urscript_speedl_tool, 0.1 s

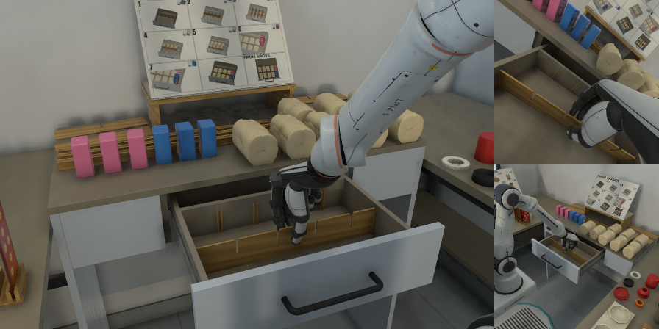R 87 523 736, 0 100 0, -34 0 94, 23, tips 22 44 177, 34 89 178, 9 89 178, -14 57 94, -30 56 85. Base. Camera 583, -1 44 90, 100 1 0

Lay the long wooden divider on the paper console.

speedl(in_tool([0.000, 0.000, 0.000, 0.00, 0.00, 0.00]), a=5)
rq_move(212)
set_thumb([0.000, 0.000, 0.000])
set_index([0.000, 0.000, 0.000])
set_middle([0.000, 0.000, 0.000])
set_ring([0.000, 0.000, 0.000])
set_little([0.000, 0.000, 0.000])
set_base([0.000, 0.000, 0.00])
